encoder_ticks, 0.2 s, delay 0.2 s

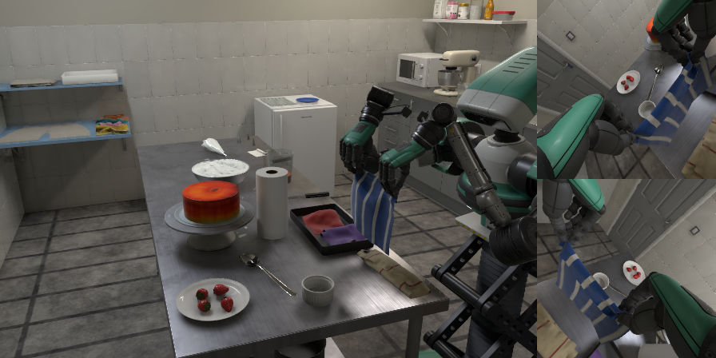R joints 80 28 -32 111 59 -113 34, 484 -95 1157, 1 1 -100, 93 37 2, 0, tips 14 37 125, 20 49 125, 4 50 125, -13 47 122, -27 49 109. L joints 82 25 -35 110 57 -113 36, 486 77 1158, 1 -1 -100, -94 35 -1, 0, tips 15 -37 125, 21 -49 125, 3 -47 126, -12 -47 122, -28 -49 109. Torso joints 236. Base. Camera 1156 1021 1594, -32 -89 -34, -94 34 -1
2957,2362,1680,3314,2714,768,2433,0,14,37,125,20,49,125,4,50,125,-13,47,122,-27,49,109,2976,2329,1654,3295,2692,758,2460,0,15,-37,125,21,-49,125,3,-47,126,-12,-47,122,-28,-49,109,236,0,0,2048

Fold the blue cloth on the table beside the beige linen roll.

3011,2361,1688,3332,2738,740,2456,0,17,57,117,20,38,120,5,45,123,-13,46,122,-28,50,109,3038,2336,1653,3313,2727,738,2489,0,17,-56,118,20,-39,121,5,-43,123,-12,-48,122,-28,-50,109,193,0,0,2048
